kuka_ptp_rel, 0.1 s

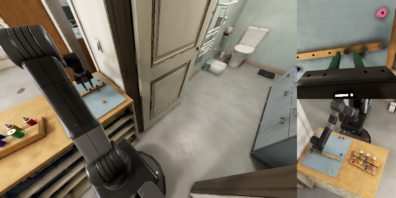R joints 8 44 68 0 68 -6, 625 -149 52, 0 0 -100, -5 -100 0, 35. Torso joints 396. Base. Head -45 48. Camera -112 -56 576, 47 -47 -75, -71 -71 0

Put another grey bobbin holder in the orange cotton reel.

PTP_REL {A1 0.09, A2 0.27, A3 0.22, A4 0.00, A5 -0.49, A6 -0.09}
